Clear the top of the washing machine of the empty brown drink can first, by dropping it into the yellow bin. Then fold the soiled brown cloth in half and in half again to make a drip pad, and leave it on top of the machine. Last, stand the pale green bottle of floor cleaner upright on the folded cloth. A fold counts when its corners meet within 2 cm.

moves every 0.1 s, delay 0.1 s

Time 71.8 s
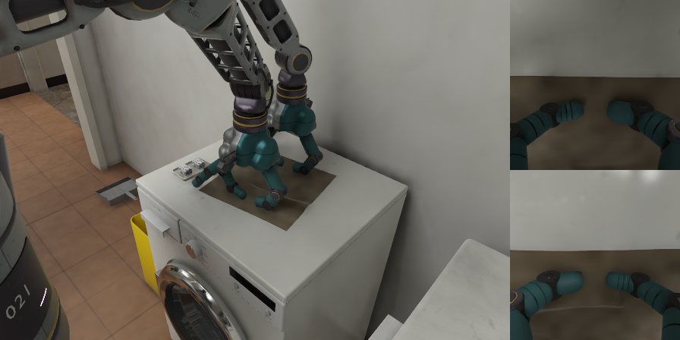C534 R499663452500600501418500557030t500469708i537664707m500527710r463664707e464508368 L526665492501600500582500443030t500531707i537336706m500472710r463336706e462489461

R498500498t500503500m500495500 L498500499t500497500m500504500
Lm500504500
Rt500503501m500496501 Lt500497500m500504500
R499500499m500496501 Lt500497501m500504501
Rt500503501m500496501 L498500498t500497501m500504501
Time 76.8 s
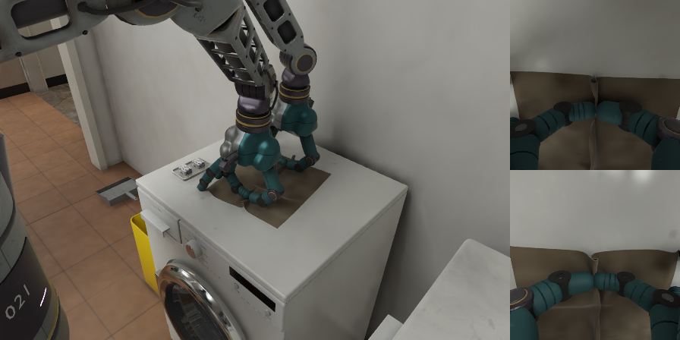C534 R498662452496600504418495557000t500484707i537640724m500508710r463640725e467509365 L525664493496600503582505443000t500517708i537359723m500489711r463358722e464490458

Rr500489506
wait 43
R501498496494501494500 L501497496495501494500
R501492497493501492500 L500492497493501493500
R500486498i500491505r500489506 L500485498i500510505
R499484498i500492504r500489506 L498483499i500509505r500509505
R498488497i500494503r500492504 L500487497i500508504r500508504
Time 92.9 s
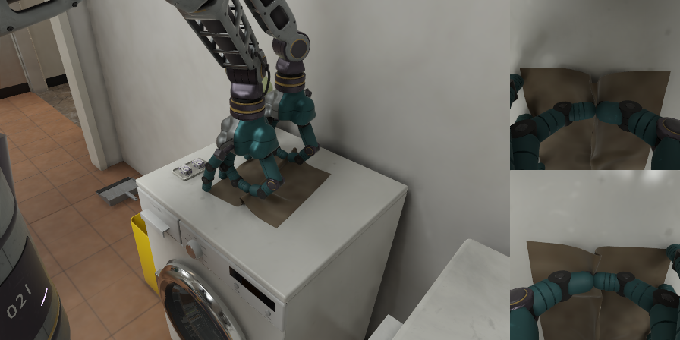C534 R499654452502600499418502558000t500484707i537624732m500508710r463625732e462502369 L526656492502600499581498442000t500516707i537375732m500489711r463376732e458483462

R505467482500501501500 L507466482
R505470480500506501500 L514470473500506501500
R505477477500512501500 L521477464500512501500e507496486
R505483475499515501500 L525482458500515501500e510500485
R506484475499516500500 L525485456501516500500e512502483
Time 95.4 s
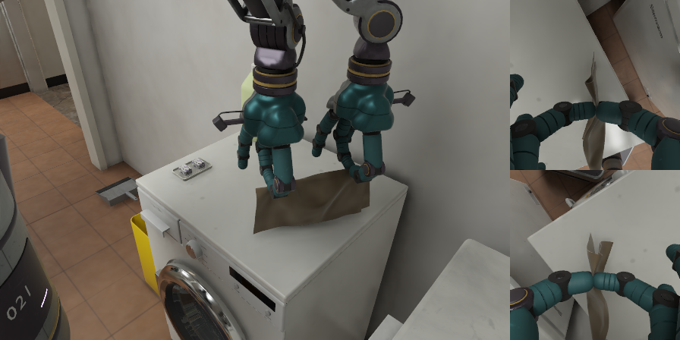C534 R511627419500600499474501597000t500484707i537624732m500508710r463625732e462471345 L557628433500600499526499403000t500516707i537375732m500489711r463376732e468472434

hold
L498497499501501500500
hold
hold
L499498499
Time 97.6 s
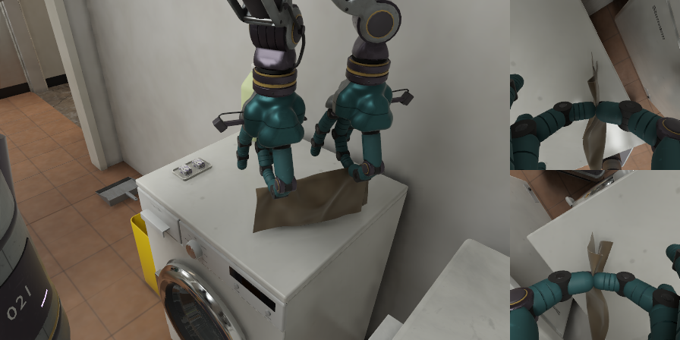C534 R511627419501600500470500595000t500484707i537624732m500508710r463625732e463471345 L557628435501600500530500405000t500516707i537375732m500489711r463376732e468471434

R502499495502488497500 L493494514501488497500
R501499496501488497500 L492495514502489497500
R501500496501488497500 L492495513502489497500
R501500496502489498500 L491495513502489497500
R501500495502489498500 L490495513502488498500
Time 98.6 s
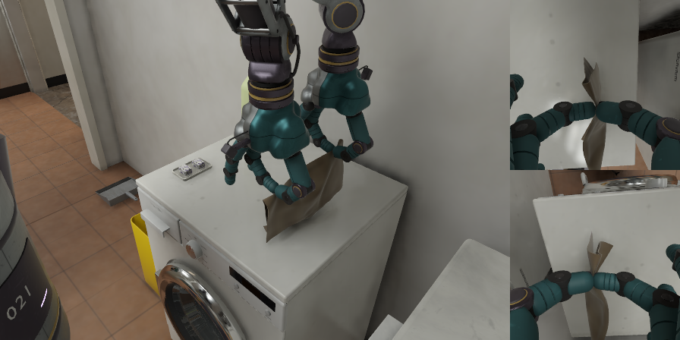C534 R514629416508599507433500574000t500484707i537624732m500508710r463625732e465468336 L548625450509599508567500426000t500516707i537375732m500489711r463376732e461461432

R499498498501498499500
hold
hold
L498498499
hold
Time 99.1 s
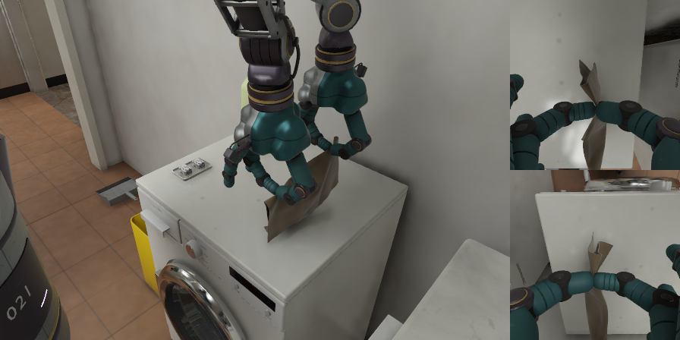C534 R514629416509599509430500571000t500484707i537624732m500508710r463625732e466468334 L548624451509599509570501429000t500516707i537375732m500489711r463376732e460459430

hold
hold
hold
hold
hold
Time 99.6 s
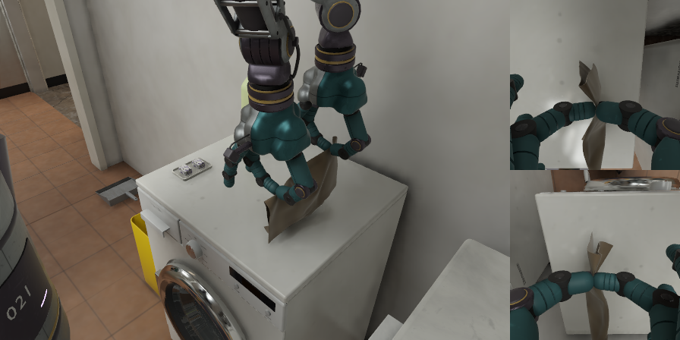C534 R514629416509599509430500571000t500484707i537624732m500508710r463625732e466468335 L547624451509599509570501429000t500516707i537375732m500489711r463376732e460459430

hold
hold
hold
hold
hold
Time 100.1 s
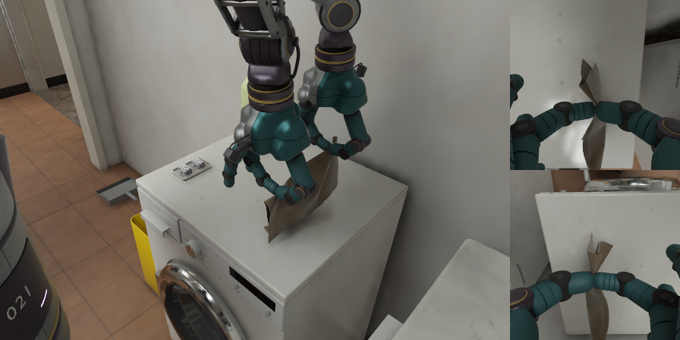C534 R514629416509599509430500571000t500484707i537624732m500508710r463625732e466468335 L547624451509599509570501429000t500516707i537375732m500489711r463376732e460459430

hold
R496503502500499501500 L496503502499499500500
R494508505 L493508505
R491509507 L491509508
R490505508 L490506508
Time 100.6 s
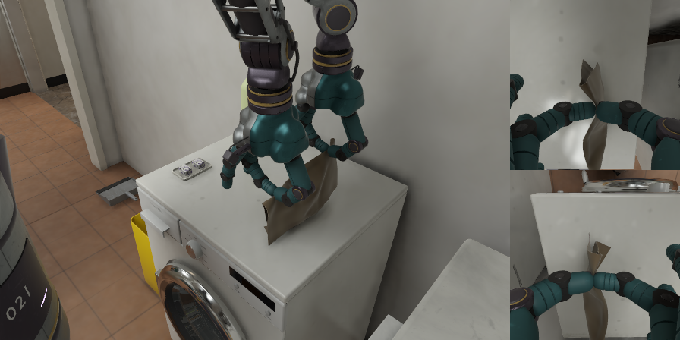C534 R513631417508599509429499571000t500484707i537624732m500508710r463625732e467470336 L546627452508599509571500429000t500516707i537375732m500489711r463376732e460460431

R489503508 L489503508
R489503507 L489503507
R492506506 L492505506
R494508504 L494508505
R495509503 L495510504e505510508
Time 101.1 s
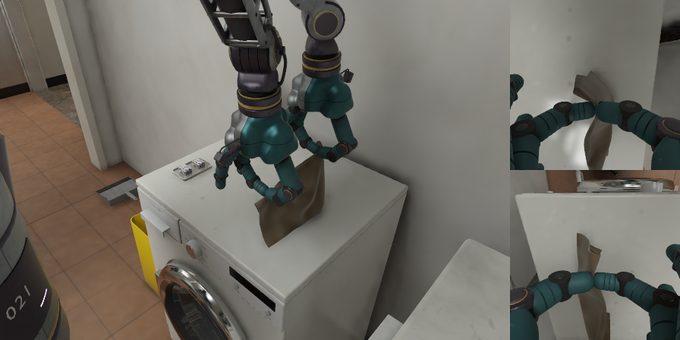C534 R508635422508599509429500571000t500484707i537624732m500508710r463625732e465471340 L542630457509599508571500429000t500516707i537375732m500489711r463376732e460460434

R495508503 L495509503
R496505502 L496504501
hold
hold
hold
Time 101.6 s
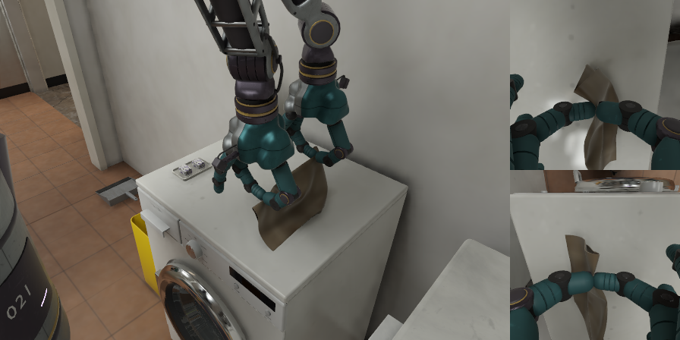C534 R507639423508599509429500571000t500484707i537624732m500508710r463625732e465474343 L540634458508599508571500429000t500516707i537375732m500489711r463376732e461462436

hold
hold
hold
L500498499
hold
hold
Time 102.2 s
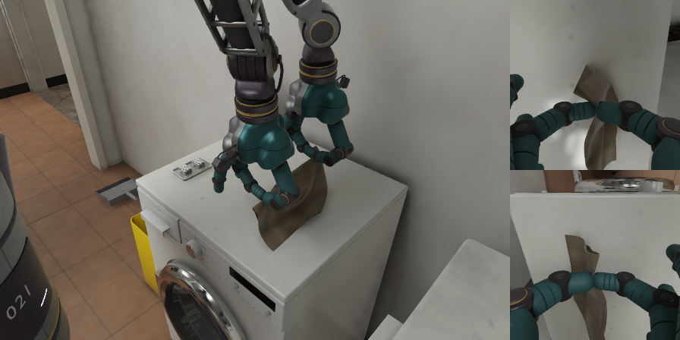C534 R507638423508599509429500571000t500484707i537624732m500508710r463625732e465473343 L541634458509599509571500429000t500516707i537375732m500489711r463376732e461462436

hold
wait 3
R505499493495500498500 L505498492499500500500
R512499487491500496500 L511498485498500501500
R516500484488500494500 L515498481498500502500
R518500482487500494500 L516498479498500502500
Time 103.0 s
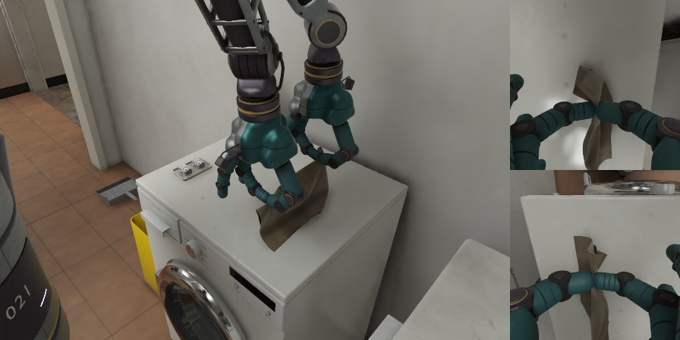C534 R511639419511599501430507571000t500484707i537624732m500508710r463625732e464474346 L544634454508599507571499429000t500516707i537375732m500489711r463376732e462464435

R518501481486500493500 L516498478498500502500
R518500481487500493500 L516497479498501502500
R517500481487500493500 L516498479498501502500
R518500481486501493500 L516498480498500501500
R516500483487501493500 L515498481498500501500
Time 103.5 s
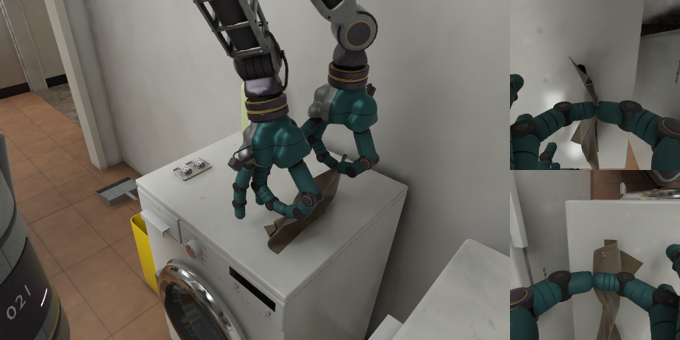C534 R521640409521595479431530566000t500484707i537624732m500508709r463625732e459478358 L553634444503600503570500429000t500516707i537375732m500489711r463376732e467469432

R515500484488500493500 L513498483498500501500
R512500486490500494500 L510498486
R509499490492500496500 L507498490499500500500
R504499493495500497500 L503497494
hold
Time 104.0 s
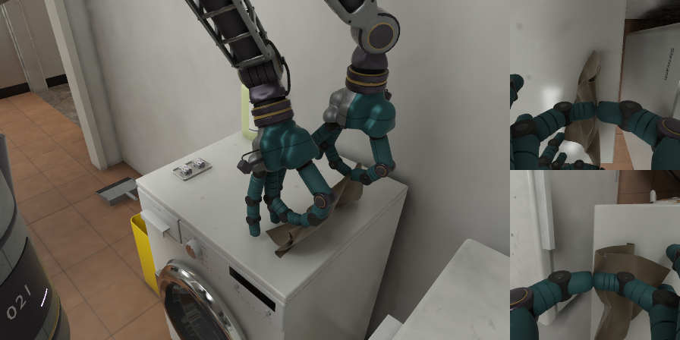C534 R528640402528588463435546560000t500484708i537624732m500508709r463625732e456486368 L559634437500600500571500429000t500516707i537375732m500489711r463376732e472474429

R498499499
hold
hold
hold
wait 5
R504502494504500503500 L503502495500500501500
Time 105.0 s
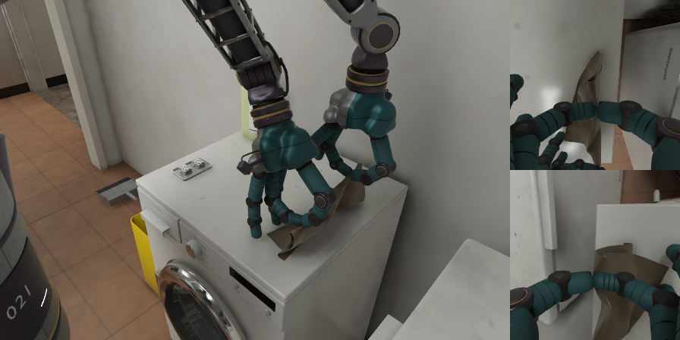C534 R528640402529588462435547560000t500484708i537624732m500508709r463625732e455487369 L559634437501600500571499429000t500516707i537375732m500489711r463376732e472474429

R509507489507500506500 L506506491
R514510484509501508500 L509509487
R513511485509501509500 L509509487
R512509486509501508500 L507508489
R510508487508501507500 L507506490
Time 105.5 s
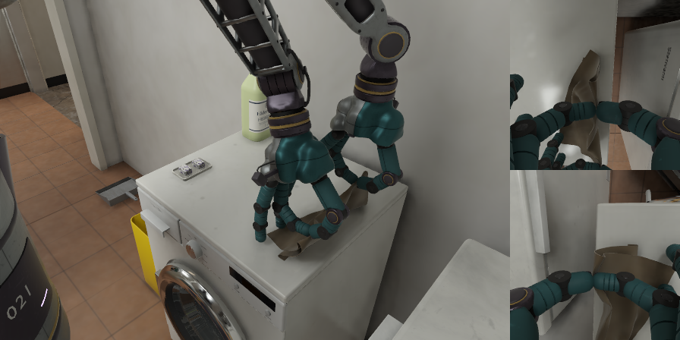C534 R533645398520594471432535564000t500484707i537624732m500508709r463625732e464487358 L562638433499600500571500429000t500516707i537375732m500489711r463376732e475480426

R509507489507501506500 L505504491e507515500
R507505491506500505500 L504502493e506513501
R503502495 L502500497
L500499498
R498498499
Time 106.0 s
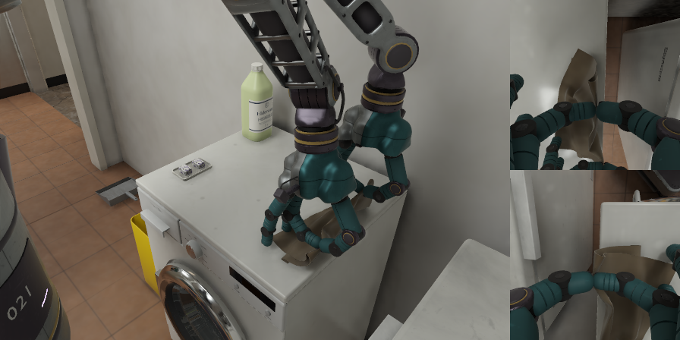C534 R537649394510598480429521568000t500484707i537624732m500508709r463625732e473491345 L565641430499600500571501429000t500516707i537375732m500489711r463376732e477483425

hold
hold
R500499499 L499498499
hold
R500499498501501500500
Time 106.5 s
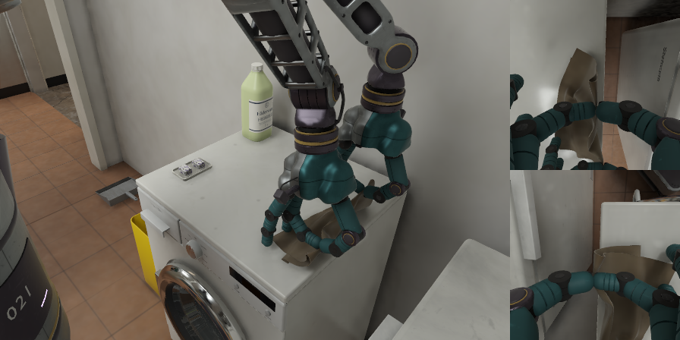C534 R537649394510598481429521568000t500484707i537624732m500508709r463625732e473491345 L565641430500600500571500429000t500516707i537375732m500489711r463376732e477483425

R501500497
R502500495501501501500
R502501495501500502500
R503501495
R503502496502501501500
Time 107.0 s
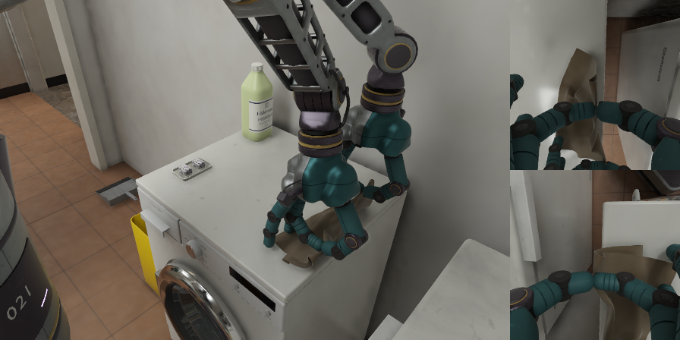C534 R538650392509598481430519569000t500484707i537624732m500508709r463625732e475492343 L565641430500600500571500429000t500516707i537375732m500489711r463376732e477483425

R502501496
R502501495502500501500
R501501496
R501501497
R499502499
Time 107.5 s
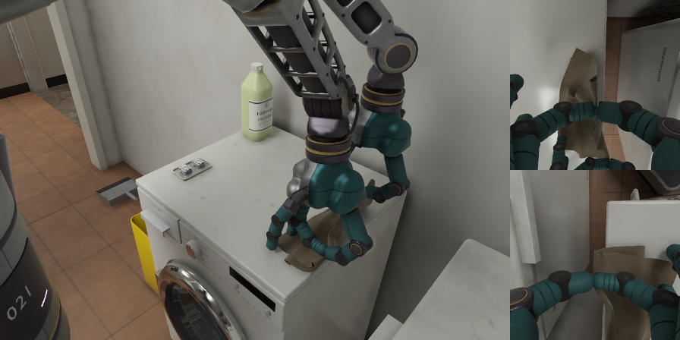C534 R540652391507598484430516569000t500484707i537624732m500508709r463625732e477494340 L565641430500600500571500429000t500516707i537375732m500489711r463376732e477483425

R499502499
R499498499
hold
hold
hold
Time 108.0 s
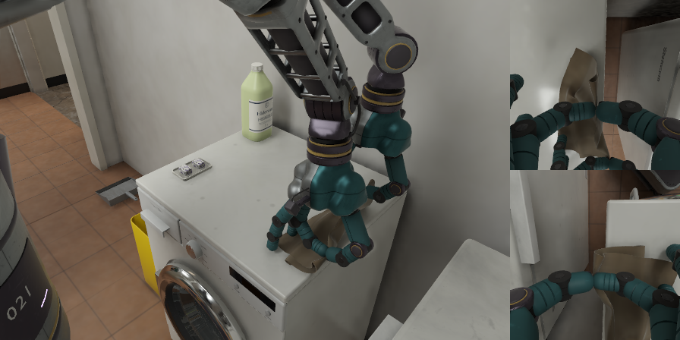C534 R540652391506599485430515569000t500484707i537624732m500508709r463625732e477494340 L565641430500600500571500429000t500516707i537375732m500489711r463376732e477483425

hold
hold
R498497499498500498500 L498494497
R498496500495500497500 L497490496
R496491503491499494500 L498487498
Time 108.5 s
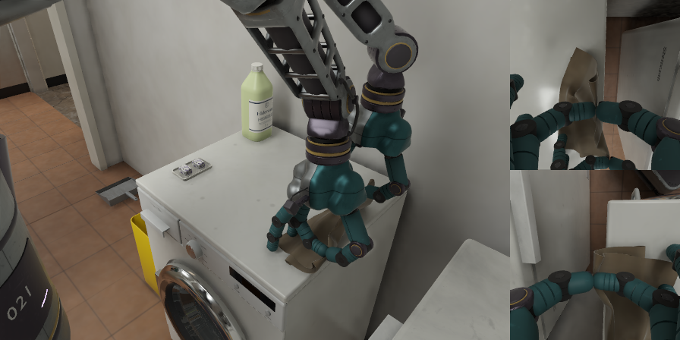C534 R540652391508598483430517569000t500484707i537624732m500508709r463625731e477494341 L565640429500600500571500429000t500516707i537375732m500489711r463376732e477483425

R495486506487498491500 L500487503
R493483509485498489500 L501487506
R492483511484498488500 L499488508
R490484514483498488500 L496488510
R486487517484498489500 L491489514
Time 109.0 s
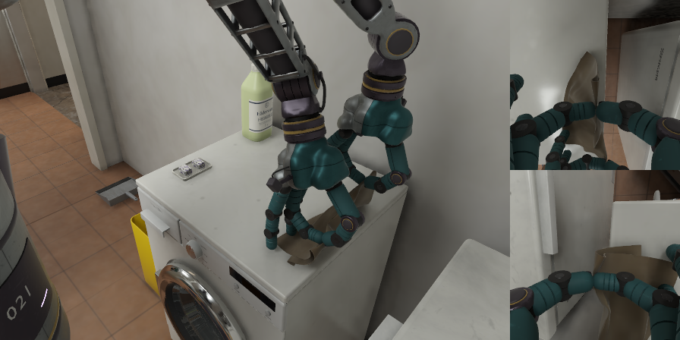C534 R538644394522591465433540562000t500484707i537624732m500508709r463625732e466491358 L565635432500600500571500429000t500516707i537375732m500489711r463376732e475480426

R481493521488499492500 L486492518
R476500523 L481496520
R474503524 L478499520
R472504524 L478498521
R471504525 L477498521
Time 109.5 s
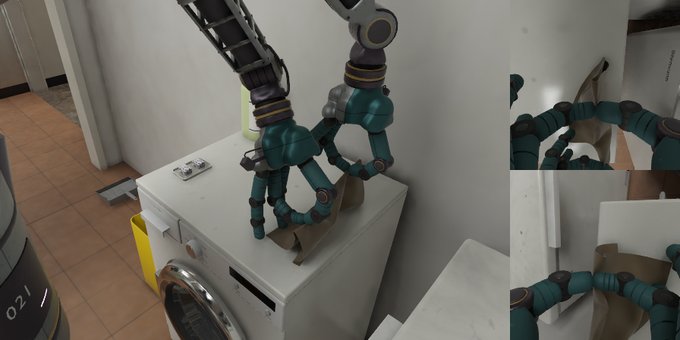C534 R528641405530585456436552557000t500484708i537624732m500508709r463614736e454493374 L557633442501600500571499429000t500516707i537375732m500489711r463376732e471474431

R471504526 L478497523
R471504527 L477498522
R472504525 L478498521e491498516
R475504521 L481499518e493500515
R478504518 L485497514
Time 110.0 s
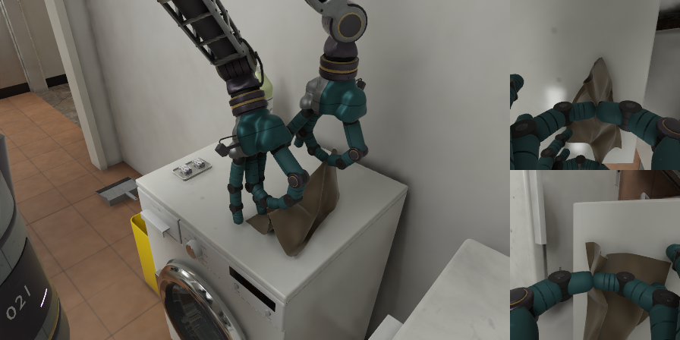C534 R515641419530585456436552557000t500484708i537624732m500508709r463612736e447495381 L546633453501600500571499429000t500516707i537375732m500489711r463376732e464469438

R483504514 L489498509
R487504509 L493498505
R492504504 L497498502
hold
hold
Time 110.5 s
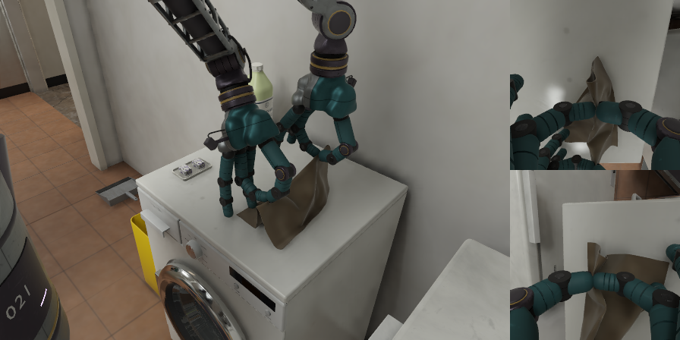C534 R510641424530585456436552557000t500484708i537624732m500508709r463612737e443496385 L542633457500600500571500429000t500516707i537375732m500489711r463376732e462468442

hold
hold
hold
L499498499
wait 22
Le501505505
Le498507512
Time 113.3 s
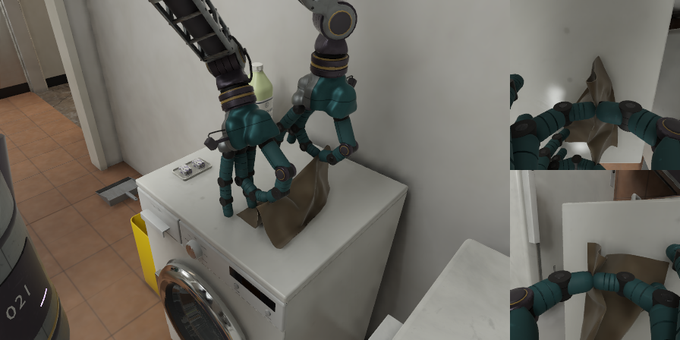C534 R510641424529585456436551557000t500484708i537624732m500508709r463612737e444496385 L542633457500600500571500429000t500516707i537375732m500489711r463376732e462468442

Le496509518
L498498500e495510520
Le495511521
Le495512521
L499499499e495513521
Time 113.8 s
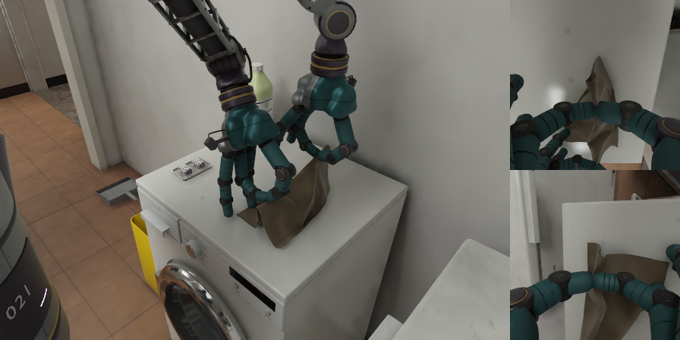C534 R510641424529585456436551557000t500484708i537624732m500508709r463612737e443496385 L542633457500600500571500429000t500516707i537375732m500489711r463376732e459470449

Rt500504498r500512496 L498499500e495513520
R495503500t500500499i500509496m500500499r500515495 L494499505500500500500e495509515
R494502501t500491500i500522488m500512501r500535483 L488500511501500501500e496505510
R491502502t500484501i500535478m500521501r500542478 L481504516
R488503503t500484502i500530479m500520502r500539478 L478510520501500501500
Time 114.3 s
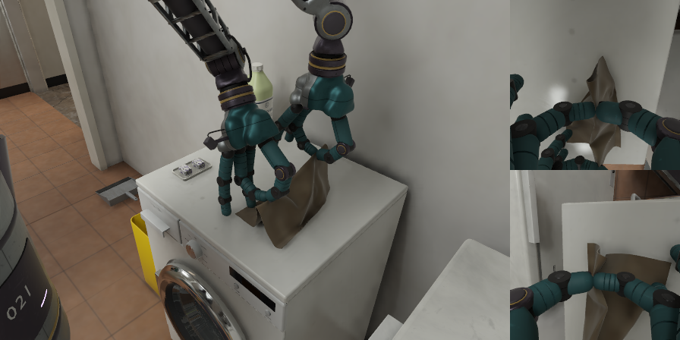C534 R509641424529585457436551557000t500482707i537634728m500510709r463618735e443496385 L540633460499600501570502429000t500516707i537375732m500489711r463376732e455472456

R484503505t500490501m500512501r500527482 L477516522501500502500
R481503507t500496500r500518486 L480520520501500502500
R479502508r500519482 L482522516502499502500
R477501508r500515485 L484523514
R476501509r500512488 L487522511502500501500e507517506
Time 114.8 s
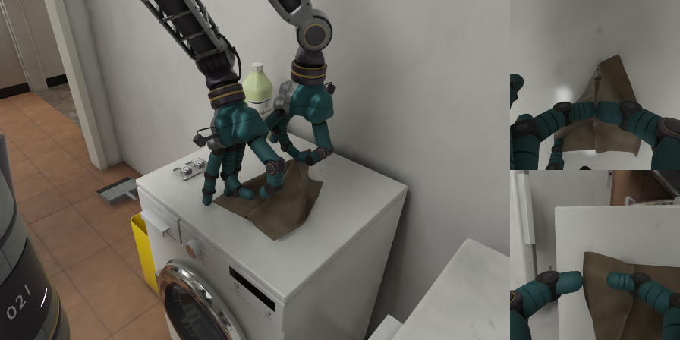C534 R502641428529585456436551557035t500467708i537664707m500530711r463664707e440496387 L529642470496600503570505429000t500516707i537375732m500489711r463376732e454475460

R475500510 L488521509502500501500e508518505
R476500511r500502497 L491520507502500501500e510518502
R478500510r500498502 L493518505503500501500e510517500
R481499507r500497503 L495514503503500501500e508515501
R484500505r500498502 L497511501502500501500e507515502
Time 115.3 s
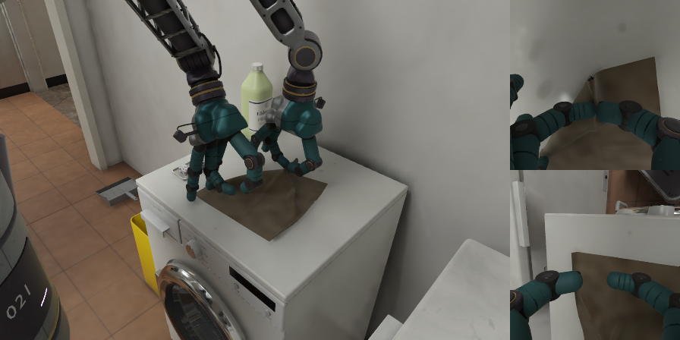C534 R491642434530585456436552556035t500467708i537664707m500530711r463671699e434496391 L524654475494600505570508430000t500516707i537375732m500489711r463376732e457482462

R490500502r500496504 L498504501e504510502
Rr500495505 Le503507502
Rr500496504 L499498499
Rr500496504
Rr500495505 L499499499501500500500
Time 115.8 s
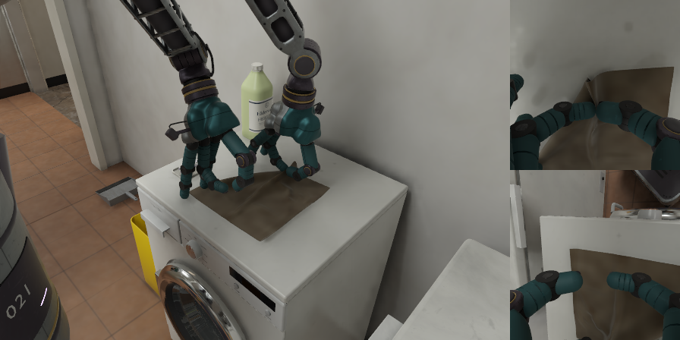C534 R487642435529585456436552557035t500467708i537664707m500530711r463668703e432496393 L523658476493599507570510430000t500516707i537375732m500489711r463376732e458484463

R499500498r500495505
R499499498500499500500t500498500m500503500r500494505
R500498498505499503500r500494505
R501498499510499507500 L499497499
R502500503513499510500r500501499
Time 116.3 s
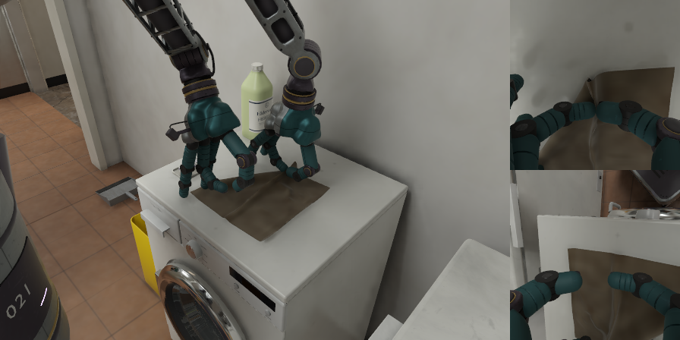C534 R487642435528587459434548558038t500466708i537664707m500532711r463662708e434493390 L523658476492599508570511430000t500516707i537375732m500489711r463376732e459484462

R503505507515500511500r500503498
R502510510516500511500
R503514509516500511500
R503515508516500510500
R501514505514500509500
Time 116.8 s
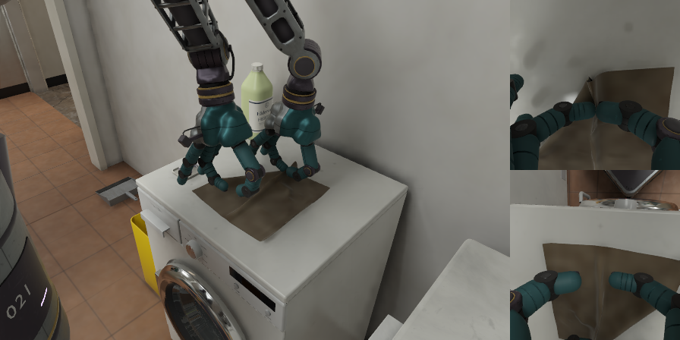C534 R488647440512598482427521565040t500465708i537664707m500533711r463665706e449488376 L523658476493599508570511430000t500516707i537375732m500489711r463376732e459484462

R500512503511500507500
R500508501508500505500
hold
hold
hold
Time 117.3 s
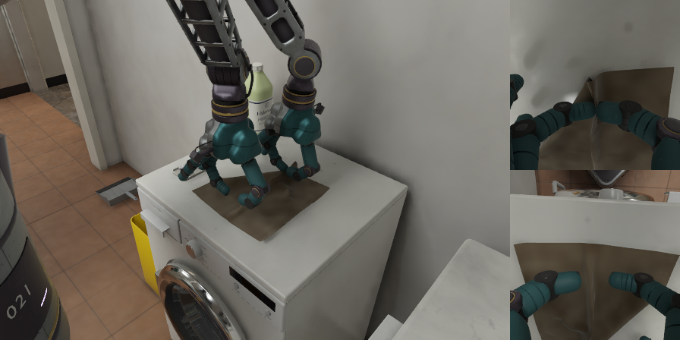C534 R488653443501600498426502567040t500465708i537664707m500533711r463664707e460491366 L523658476492599508570511430000t500516707i537375732m500489711r463376732e459484462

hold
hold
hold
L499498499
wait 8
R500503498
R501512497501502500500
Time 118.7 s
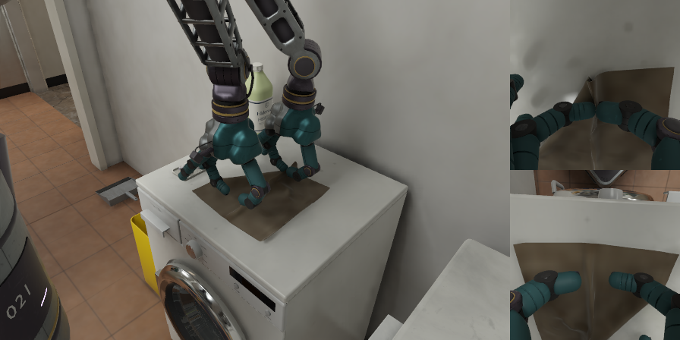C534 R488653443501600498426502567040t500465708i537664707m500533711r463664707e461491365 L523658476492599508570511430000t500516707i537375732m500489711r463376732e459484462

R501519497502503501500
R501520497502503501500
R500516497
R499512498
R499507499501500499500
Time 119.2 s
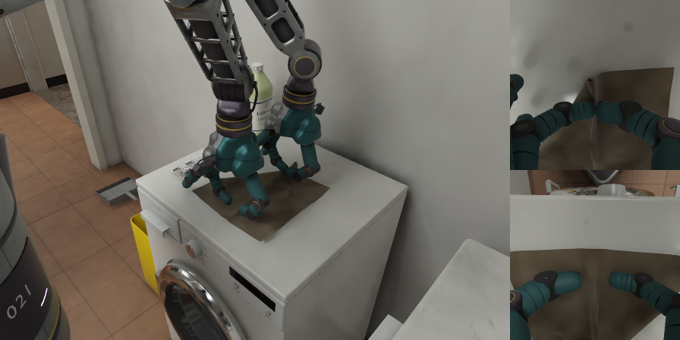C534 R489662442499600499428500570040t500465708i537664707m500533711r463664707e463497366 L523658476493599508570511430000t500516707i537375732m500489711r463376732e459484462

R499503499
R499501498t500499500
R499500498
hold
hold
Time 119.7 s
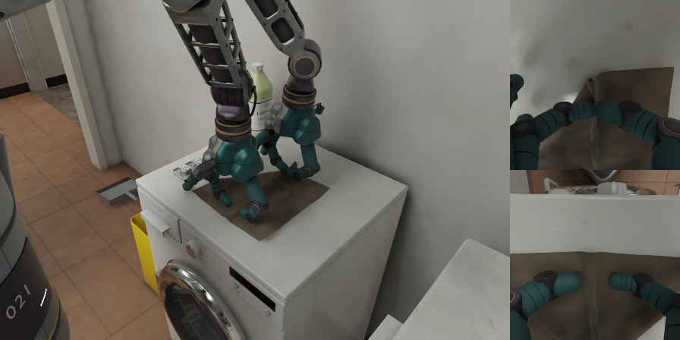C534 R489663442500600500429500570039t500465707i537664707m500532710r463664707e463498366 L523658476492599508570511430000t500516707i537375732m500489711r463376732e459484462

Rt500499501
Rm500502502
Rt500502501m500498502
Rt500505501m500496501
Rm500496501
Rt500504500m500496500
Rt500503500m500496500
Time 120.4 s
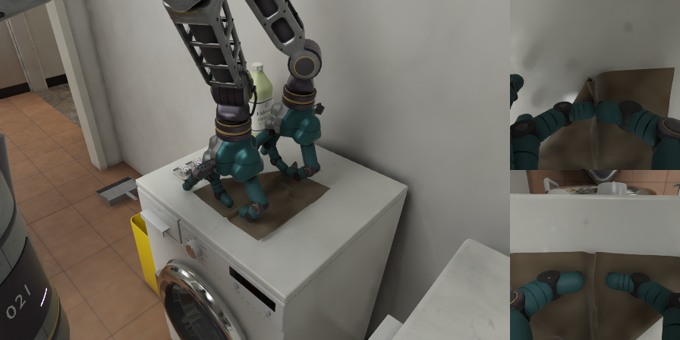C534 R489663442500600500429500570030t500469708i537664707m500528710r463664707e463498366 L523658476492599508570511430000t500516707i537375732m500489711r463376732e459484462

Rm500496501
Rt500503500m500496501
Rt500503501m500496501
Rt500503501m500496501
Rt500504501m500496501
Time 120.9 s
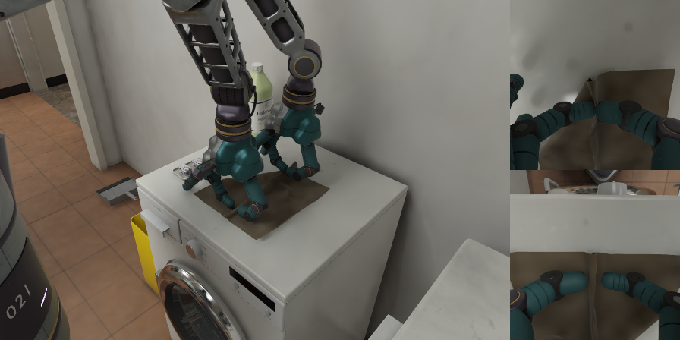C534 R489663442500600500429500570020t500473708i537664707m500521710r463664707e463498366 L523658476492599508570511430000t500516707i537375732m500489711r463376732e459484462

Rt500504500m500496500
Rt500504500m500495500
Rt500504500
Rm500496501
Rt500503501m500496501
